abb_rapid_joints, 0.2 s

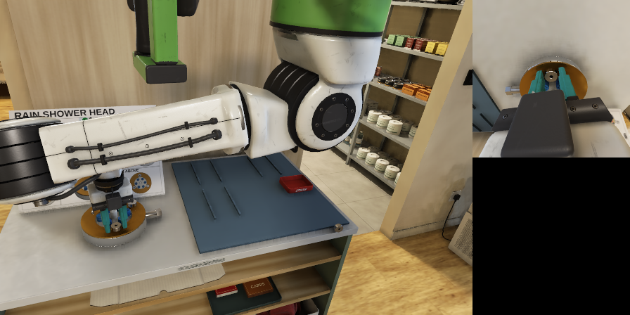R joints -85 82 114 94 -80 -67 163, 683 268 910, 0 0 -100, -8 100 0, 31. Torso joints 533. Base. Camera -5 287 1463, 78 -41 -47, -43 -90 7
MoveAbsJ [-85.1,82.3,113.8,94.2,-79.9,-67.0,162.6], vmax, fine, tool0;
g_MoveTo 30.9;
Set_torso [532.6];
Set_base [0.0,0.0,0.0];

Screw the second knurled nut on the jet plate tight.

MoveAbsJ [-85.7,81.6,112.2,94.7,-79.3,-68.7,146.6], vmax, fine, tool0;
